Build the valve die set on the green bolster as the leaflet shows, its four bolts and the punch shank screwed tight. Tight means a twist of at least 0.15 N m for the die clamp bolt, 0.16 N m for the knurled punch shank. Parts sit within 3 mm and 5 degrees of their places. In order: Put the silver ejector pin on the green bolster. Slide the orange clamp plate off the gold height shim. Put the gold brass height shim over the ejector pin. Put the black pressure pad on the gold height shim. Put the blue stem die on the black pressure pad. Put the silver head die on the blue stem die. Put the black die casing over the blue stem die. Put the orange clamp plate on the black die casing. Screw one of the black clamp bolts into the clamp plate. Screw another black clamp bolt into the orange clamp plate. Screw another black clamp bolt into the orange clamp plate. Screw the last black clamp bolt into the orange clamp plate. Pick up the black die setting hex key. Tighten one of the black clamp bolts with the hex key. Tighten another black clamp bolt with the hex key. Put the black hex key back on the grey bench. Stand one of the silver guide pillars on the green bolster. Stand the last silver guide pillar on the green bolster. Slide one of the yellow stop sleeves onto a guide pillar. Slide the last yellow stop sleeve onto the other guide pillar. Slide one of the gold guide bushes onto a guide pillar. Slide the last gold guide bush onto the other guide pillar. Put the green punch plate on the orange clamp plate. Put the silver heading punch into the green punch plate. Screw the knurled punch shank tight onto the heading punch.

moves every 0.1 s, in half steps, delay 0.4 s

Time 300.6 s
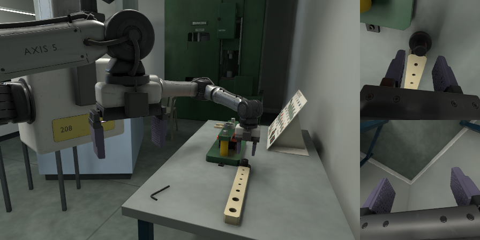C515 R482540348500600500587500549094e406510321 L572600484500600500594500466047e531543553

L498548502
L500540500
L502524500502502500500
hold
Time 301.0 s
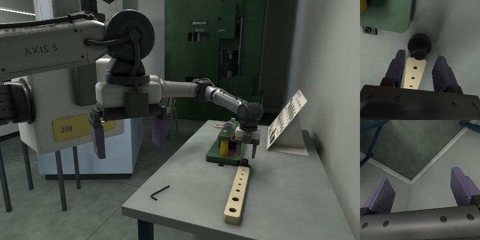C515 R482540348500600500587500549094e406510321 L572602484500600500594500466047e531544553

L500500500500500500500
hold
hold
L500500500500500500460
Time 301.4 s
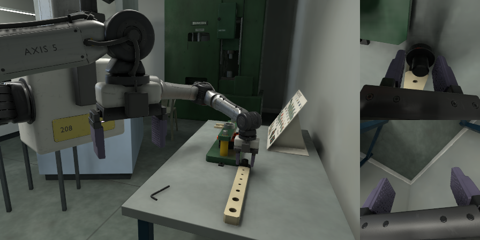C515 R482540348500600500587500549094e406510321 L572610484500600500594500465047e531548552

L500500500500500500460
L500500500500500500460
hold
L500500500500500500460
L500500500500500500465
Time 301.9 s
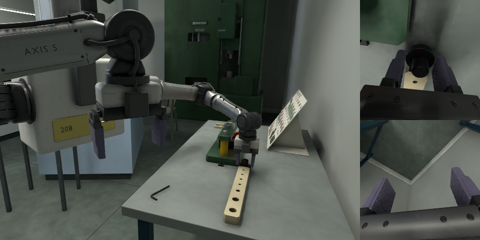C515 R482540348500600500587500549094e406510321 L572610484500600500594500465047e531548552

hold
hold
L500496500
L500480500500498500500
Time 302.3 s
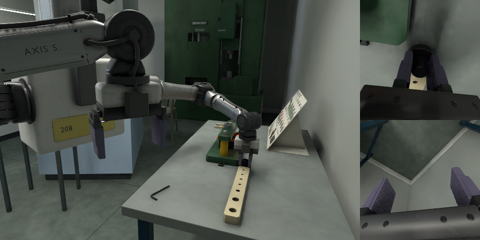C515 R482540348500600500587500549094e406510321 L572610484500600500594500465025e531548552

L500456502500494500500
L502428506500484500500
L501408514500474500500
L498402524500466500500
L496410534500462500500
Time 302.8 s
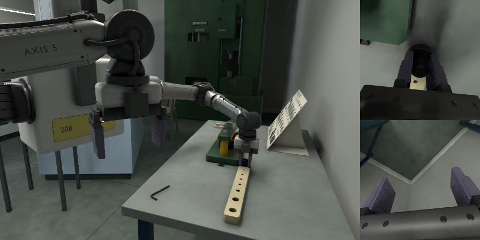C515 R482540348500600500587500549094e406510321 L572609484500600500594500466025e531547553

L493422544500462500500
L493432550500462500500
L492444558500462500500
L490452563500462500500
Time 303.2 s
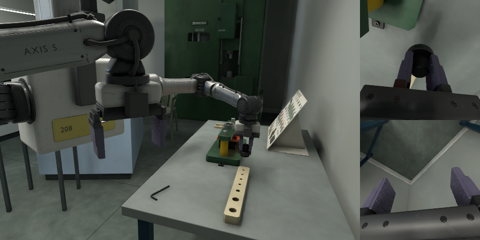C515 R482540348500600500587500549094e406510321 L572590488500600500599500486025e528530557

L489460569500462500500
L489468573500464500500
L487476579500464500500
L486480585502462500500
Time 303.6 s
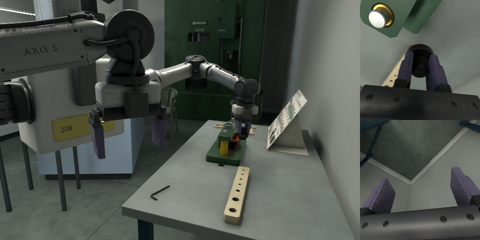C515 R482540348500600500587500549094e406510321 L570578497500600500599500511025e521513560

L486486591502464500500
L486492591500468500500
L487504573500476500500
L493514550500484500500
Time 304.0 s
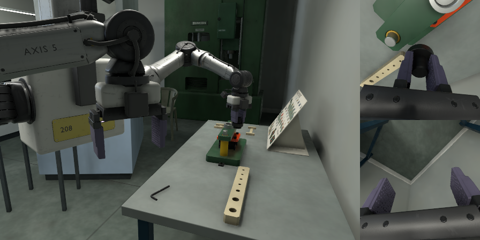C515 R482540348500600500587500549094e406510321 L567571515500600500591500541025e506496565

L496512524
hold
hold
hold
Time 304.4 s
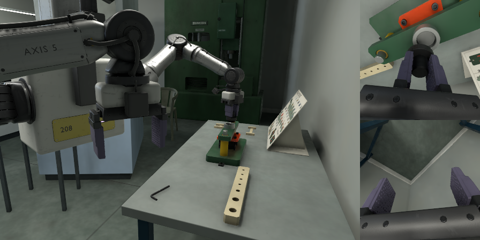C515 R482540348500600500587500549094e406510321 L564571532500600500581500559025e498492567

L502498500
L502500500
L502504500
L500506500
L500508500
L500508500
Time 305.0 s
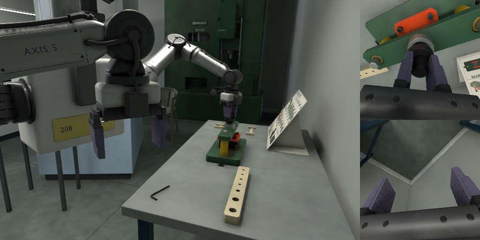C515 R482540348500600500587500549094e406510321 L564572534500600500580500560025e498492567

L502506500
hold
L500498500
hold
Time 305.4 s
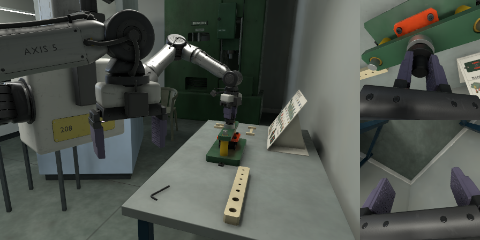C515 R482540348500600500587500549094e406510321 L564573534500600500580500560025e498493568

hold
L500498500500528500500
L500498500500558500500
L500498500500588500500
L500498500500600500500
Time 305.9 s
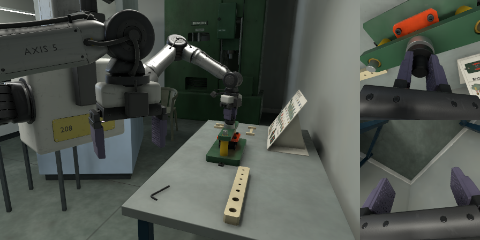C515 R482540348500600500587500549094e406510321 L564574534500600500580500560025e499493568

L500498500500570500500
hold
hold
hold
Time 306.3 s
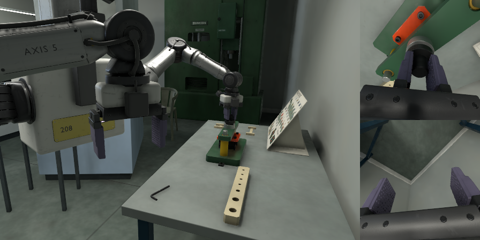C515 R482540348500600500587500549094e406510321 L564575534500600500600500508025e498497570

L500502500500500500510
L500502500500500500503
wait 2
L506502498
L510500501
L509500515
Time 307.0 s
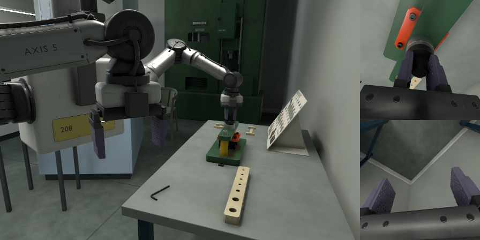C515 R482540348500600500587500549094e406510321 L564575534500600500600500496025e498498570

L504500528
L494500528
L485498511
L486498473
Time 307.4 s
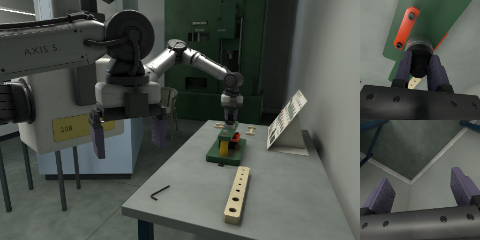C515 R482540348500600500587500549094e406510321 L565575534500600500600500496029e499498570

L492500443
L503502450
L513502481
L514500527
